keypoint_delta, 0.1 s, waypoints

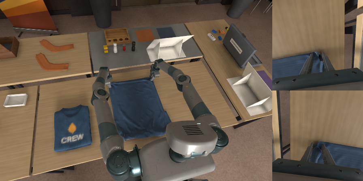R 243 1228 864, -12 99 7, 24 9 -97, 36. L -175 1227 764, 7 99 12, -23 -10 97, 36. Base. Camera 1253, 6 86 50, 100 -7 0

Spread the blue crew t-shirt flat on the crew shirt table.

R501489501500500502500501502 L499490501502501499502500499 B499500500
